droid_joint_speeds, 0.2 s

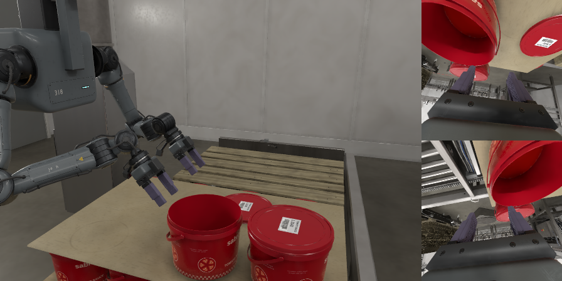R joints 12 26 -40 116 3 -79 43, 511 -125 958, 64 0 -77, 0 100 0, 70. L joints 10 21 -41 116 28 -78 18, 512 124 959, 64 -1 -77, 0 100 0, 71. Torso joints 498. Base. Camera 943 -933 1412, -32 90 -29, 94 33 0

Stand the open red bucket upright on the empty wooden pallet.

[0.01, -0.01, 0.00, -0.06, 0.00, 0.04, 0.00, 0.29, -0.02, -0.05, 0.05, -0.05, -0.04, 0.05, -0.02, 0.29, 0.000, 0.000, 0.000, 0.00]
